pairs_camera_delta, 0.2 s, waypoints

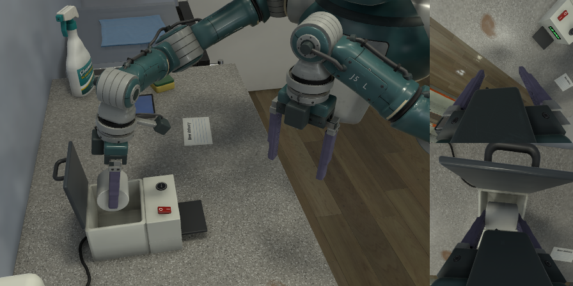R -198 90 848, -17 79 59, -19 -62 76, 60. L 140 32 745, 0 78 63, -83 -36 44, 80. Camera 1647, 0 -78 -63

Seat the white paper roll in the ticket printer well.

R: position x=+0 y=+6 z=+6 rotation rx=+0.0 ry=-0.1 rz=+0.0 grip=-6 | L: position x=+0 y=+0 z=+0
